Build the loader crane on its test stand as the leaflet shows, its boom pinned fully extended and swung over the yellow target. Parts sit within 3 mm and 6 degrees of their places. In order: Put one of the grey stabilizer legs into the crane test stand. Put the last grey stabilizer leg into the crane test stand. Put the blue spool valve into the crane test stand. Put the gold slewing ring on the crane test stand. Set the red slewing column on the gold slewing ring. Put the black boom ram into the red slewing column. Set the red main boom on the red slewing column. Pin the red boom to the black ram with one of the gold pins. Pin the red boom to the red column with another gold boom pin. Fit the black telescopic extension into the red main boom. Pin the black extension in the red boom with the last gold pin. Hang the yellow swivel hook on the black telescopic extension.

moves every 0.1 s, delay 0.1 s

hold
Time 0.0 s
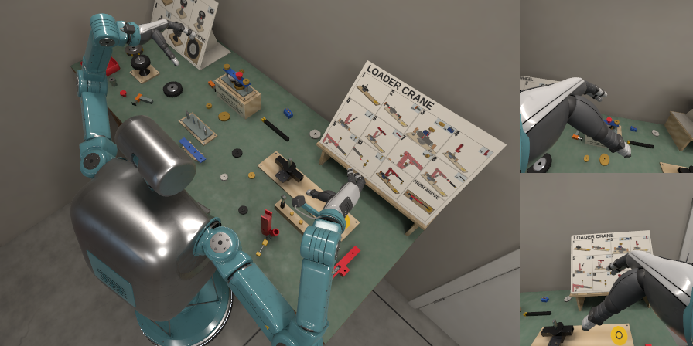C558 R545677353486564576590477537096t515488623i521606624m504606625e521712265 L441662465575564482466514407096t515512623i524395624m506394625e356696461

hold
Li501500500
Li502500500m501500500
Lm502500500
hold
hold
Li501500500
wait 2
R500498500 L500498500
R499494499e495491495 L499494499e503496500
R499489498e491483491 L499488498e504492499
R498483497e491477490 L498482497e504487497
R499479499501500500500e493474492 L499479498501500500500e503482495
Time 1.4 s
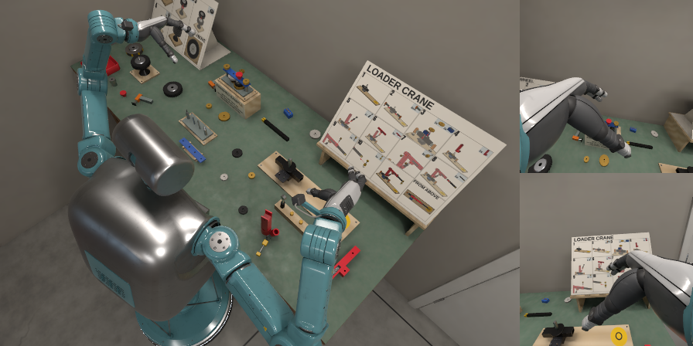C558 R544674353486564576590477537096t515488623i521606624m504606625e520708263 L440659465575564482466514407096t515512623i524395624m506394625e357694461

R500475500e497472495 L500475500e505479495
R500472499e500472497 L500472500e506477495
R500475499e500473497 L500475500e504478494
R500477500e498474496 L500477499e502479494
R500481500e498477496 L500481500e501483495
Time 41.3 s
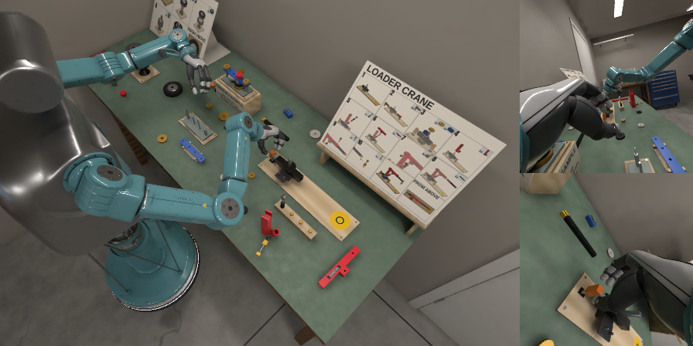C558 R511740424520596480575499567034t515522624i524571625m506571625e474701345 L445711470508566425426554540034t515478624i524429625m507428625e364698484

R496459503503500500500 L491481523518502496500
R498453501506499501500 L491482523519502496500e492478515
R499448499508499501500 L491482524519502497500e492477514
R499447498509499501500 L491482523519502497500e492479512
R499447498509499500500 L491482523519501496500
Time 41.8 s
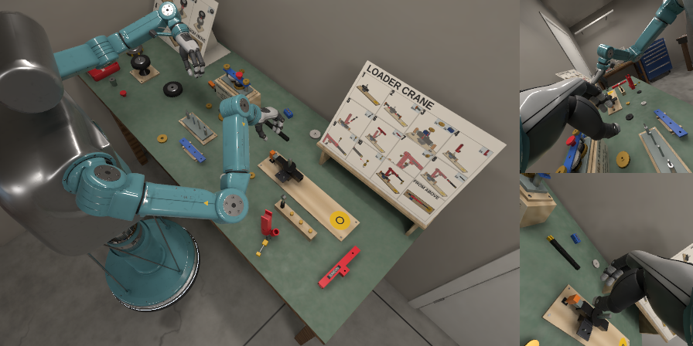C558 R509714425520598490574492567034t515522624i524571625m506571625e478694345 L440702484511588454432541561034t515478624i524429625m507428625e360687492

R500447498509499500500 L491482523519502496500
R499447498508499501500 L491482524518502496500
R500447498508499501500 L491482523518502496500
R500447498509499501500 L491483523519502497500
R499447498509499501500 L491483523519501497500
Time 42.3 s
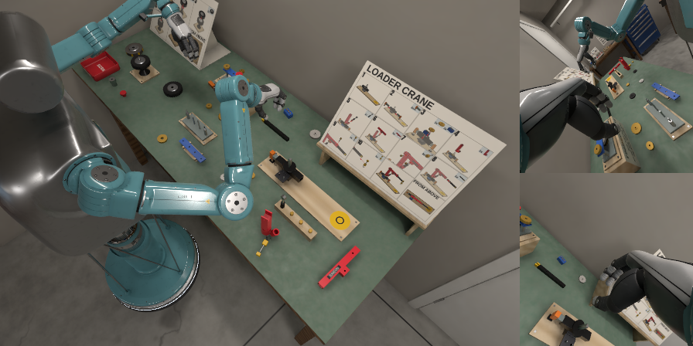C558 R508687425519598506573482566034t515522624i524571625m506571625e482686345 L435693498517597485436523574034t515478624i524429625m507428625e356678496

R499447498509499500500 L491483523519501496500
R499447498509499500500e505476507 L491485522518502496500
R499448498509499500500e505475506 L493487518514502497500
R499450498508499501500 L495491513510501498500
R500460498506499501500 L497495507506500499500
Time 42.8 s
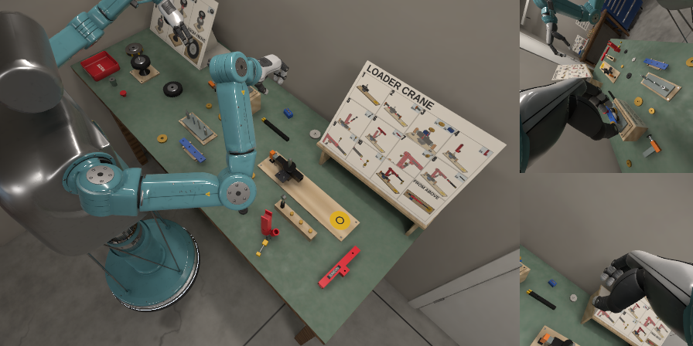C558 R508659424518596522572472564034t515522624i524571625m506571625e484674348 L431685510523596514439503579034t515478624i524429625m507428625e351671499

R500471499505499500500 L499498503503500500500
R500485500
R500494500 L500500500
hold
hold
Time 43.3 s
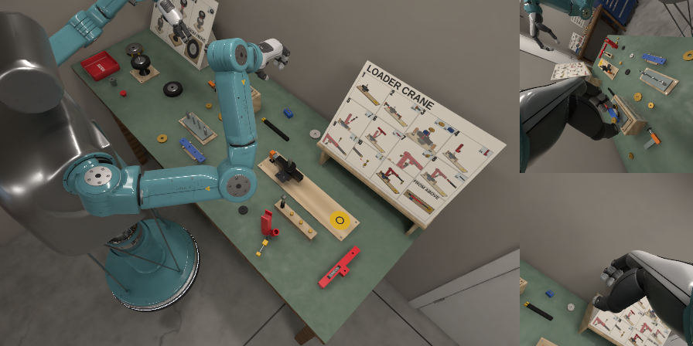C558 R508648424517595528571469563034t515522624i524571625m506571625e485668351 L431684511523596518439500579034t515478624i524429625m507428625e350670500

R500500500
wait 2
Le497494502
Le492487504
Le489484504
Le491483504
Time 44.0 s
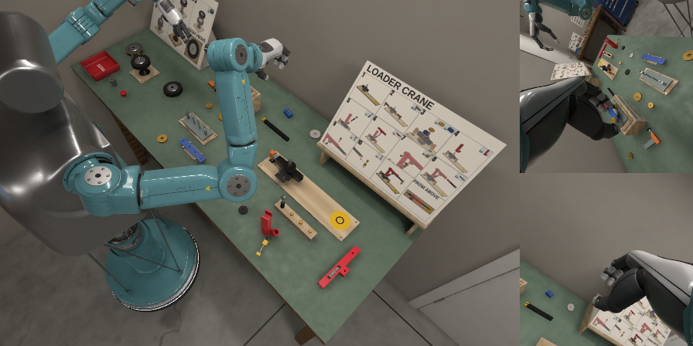C558 R508648424517595528571469563034t515522624i524571625m506571625e485668351 L431684511523596518439500579034t515478624i524429625m507428625e349667501

Le491483503
Le490484502
Le493482502
Le494484501
hold
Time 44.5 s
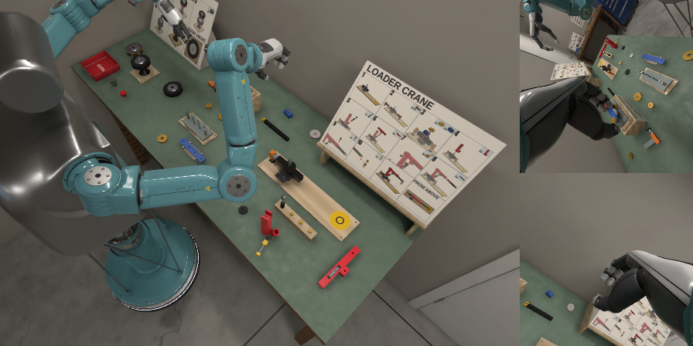C558 R508648424518595528571469563034t515522624i524571625m506571625e485668351 L430684511523596518439500579034t515478624i524429625m507428625e344659502

hold
hold
hold
Re501497496
Re503489486
R500499500e504482478
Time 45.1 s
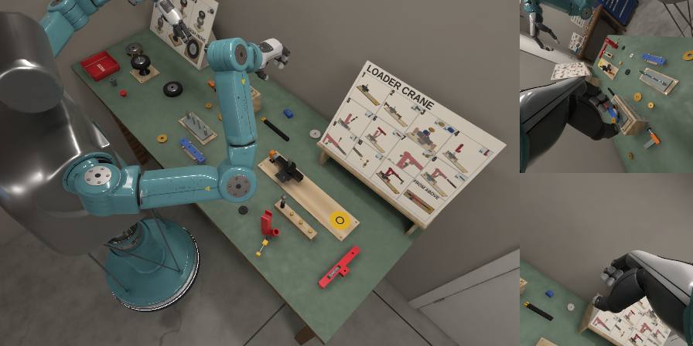C558 R508648424517595528571469563034t515522624i524571625m506571625e485667350 L431684511523596517439500579034t515478624i524429625m507428625e343656502

Re503478476
R500500500501500500500e502479476
Re500477477
Re499478480
Re498478482
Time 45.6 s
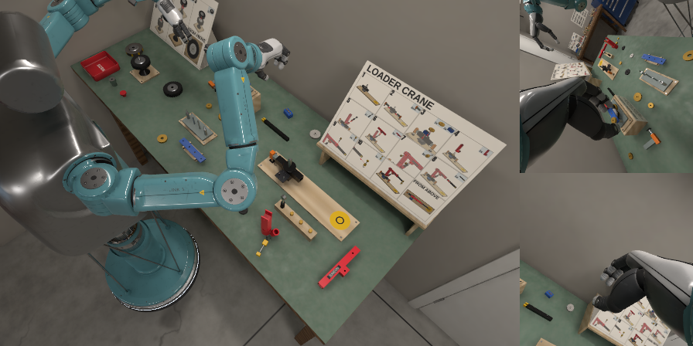C558 R508648424518594528571468562034t515522624i524571625m506571625e486657339 L431684511523596517439500579034t515478624i524429625m507428625e343657502

Re497478483
Re496477485 Le500498500
hold
hold
hold
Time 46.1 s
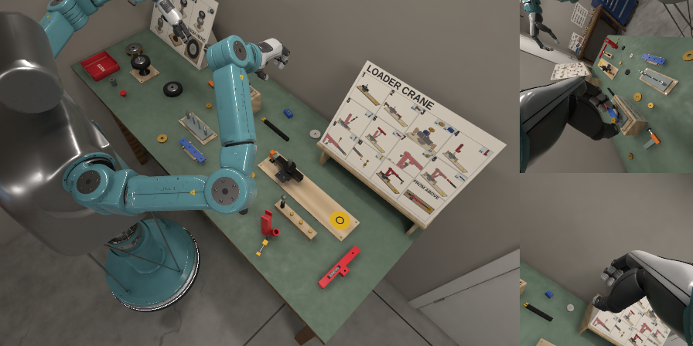C558 R508648424518594528571468562034t515522624i524571625m506571625e485646331 L430684511523596518439500579034t515478624i524429625m507428625e343656502

Re499497497
Re497489493
Re496485493
Re495483492
Re494482492
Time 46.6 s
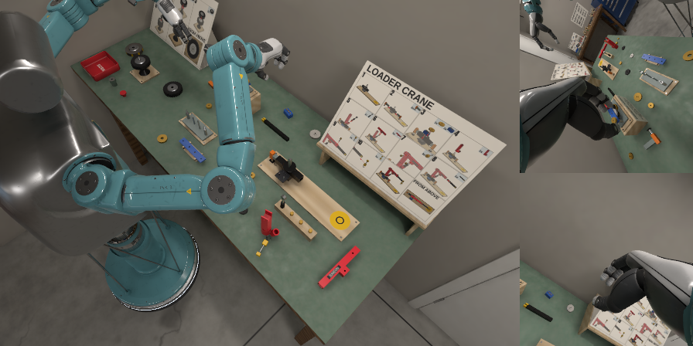C558 R508648424518594528571468562034t515522624i524571625m506571625e484643329 L430684511523596518439500579034t515478624i524429625m507428625e343656502

Re494483493
Re493482493
Re494485494
R500500499
hold
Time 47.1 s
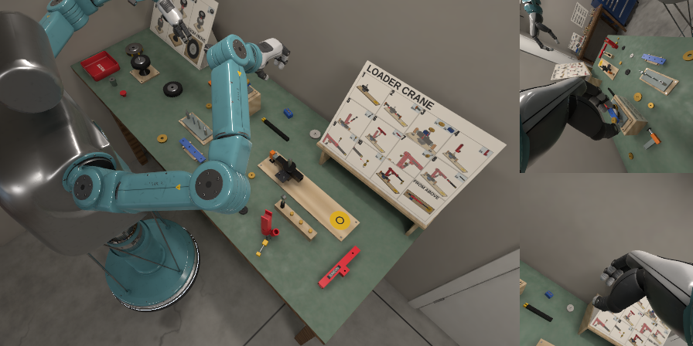C558 R508648424518594528571468562034t515522624i524571625m506571625e481634325 L430684511523596517439500579034t515478624i524429625m507428625e343656502

hold
hold
R500501500 L500501500
R501504500e503510503 L500505500e502511501
R501510501e506521506 L501511500e504523502
R501517501e508530507 L501517501e505531502
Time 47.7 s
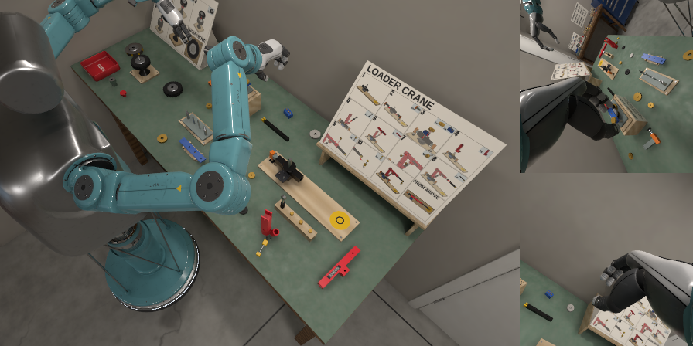C558 R508649424518594528571468562034t515522624i524571625m506571625e481635325 L430686511523596518439500579034t515478624i524429625m507428625e343658502

R501522501500500501500e509533507 L501521501e505533503
R501526500e509536506 L500525500e504535503
R501526500e508534506 L500526500e503533503
R500521501e506528505 L501521500e503528503
R500519501499500500500e506525505 L500520500e503526504
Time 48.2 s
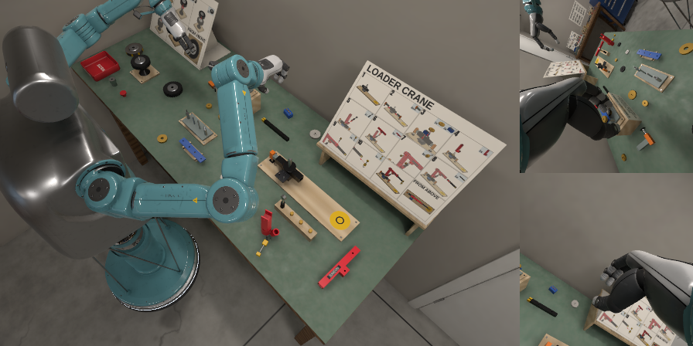C558 R508662424517594528572469562034t515522624i524571625m506571625e485652328 L431698512523596517439500579034t515478624i524429625m507428625e345675504

R500520500e506527505 L500521500e503527504
R500521501e506527505 L500521501e503527504
R500520501e506526504 L501519500499500501500e503525504
R500520500e506527504 L500520500e503526505
R500522500e507530505 L500522500500500500500e502529505
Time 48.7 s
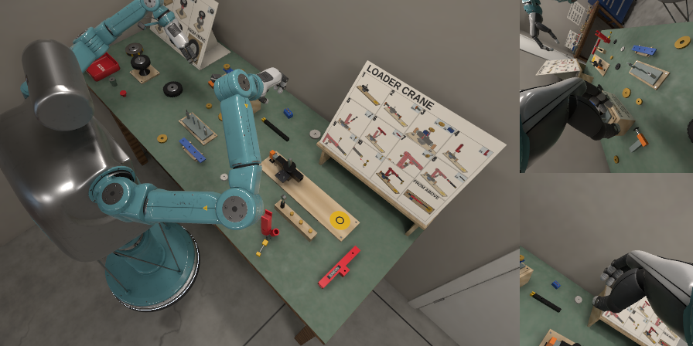C558 R508672425517595527572469563034t515522624i524571625m506571625e488666331 L431708512523596517439500580034t515478624i524429625m507428625e347689506

R501523500e507530505 L500523500e502530505
R500522500e507530505 L500522500e503530505
R500523500e507530506 L500523500e503531505
R500522500e507530506 L500523501e503530505
R500522500e507529506 L500522500e503529505
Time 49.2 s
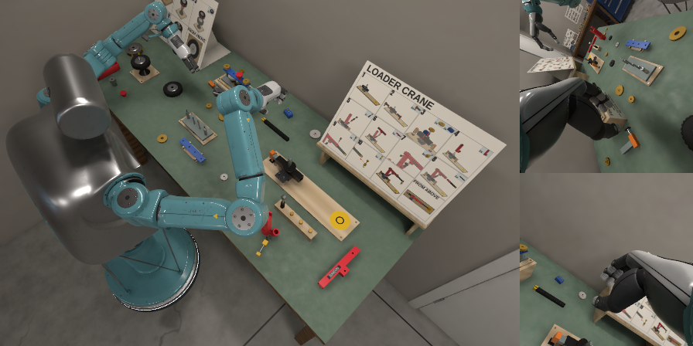C558 R508684425517595527572469563034t515522624i524571625m506571625e492682333 L431720512523596517439500579034t515478624i524429625m507428625e348705508

R499521500e507529506 L499521500e503528505
R500521500e507529507 L499521500e503528505
R500521500e507529507 L500520500e503528505
R499519500e507529508 L500519499e504528505
R499515499e508527510 L500515499e505526505
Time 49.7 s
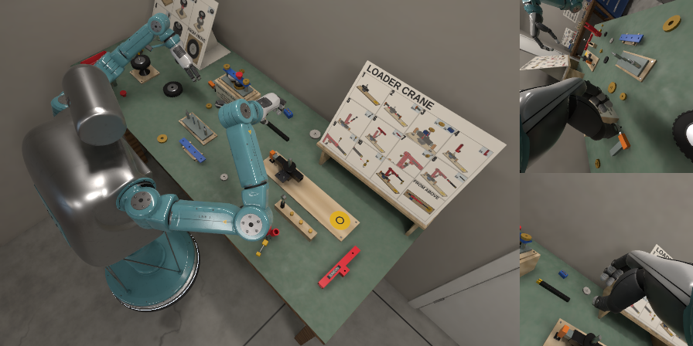C558 R508695424517595527572469563034t515522624i524571625m506571625e496697336 L431731512523596517439500579034t515478624i524429625m507428625e349720511

R499509499500500499500e507522511 L500509499e505521504
R499504499e504514508 L499504499e504512502
R499500499e501506504 L499500499e501505500
L499499500500500499500
hold
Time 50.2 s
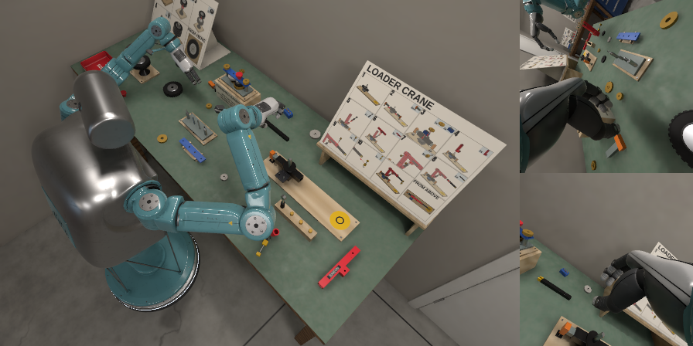C558 R508698424518594528571468562034t515522624i524571625m506571625e498706341 L430734511523596517439500579034t515478624i524429625m507428625e351728512

hold
hold
L507500500503499502500
L514501504505499504500
L521504517503500503500
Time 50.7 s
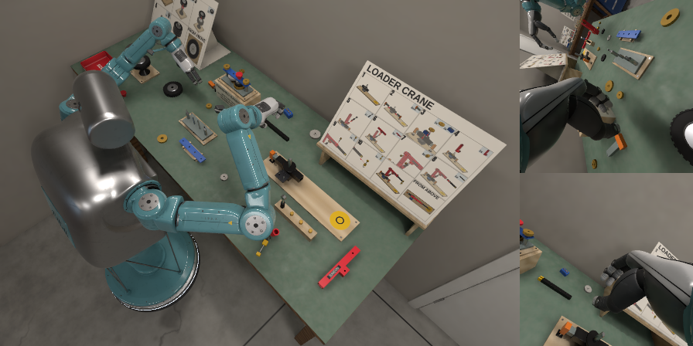C558 R508698424518594528571468563034t515522624i524571625m506571625e498707341 L432734512522596520439498579034t515478624i524429625m507428625e352728512

L525510532500501501500
L530514537498501499500
L533516533498501498500
L528514524499500498500
L520510516500499498500
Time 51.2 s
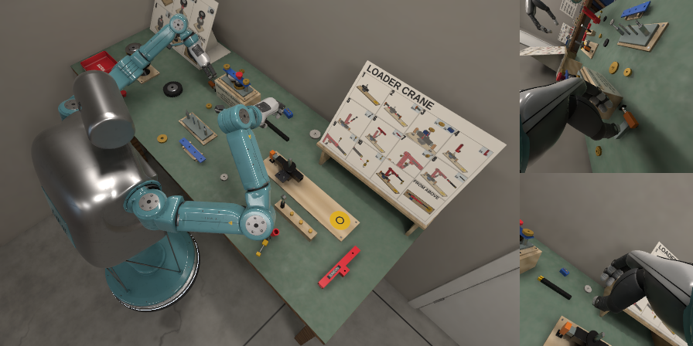C558 R508698424518595527571468563034t515522624i524571625m506571625e498706341 L446740527521596518440499580034t515478624i524429625m507428625e367723510

L511506509
L506502504
hold
hold
hold
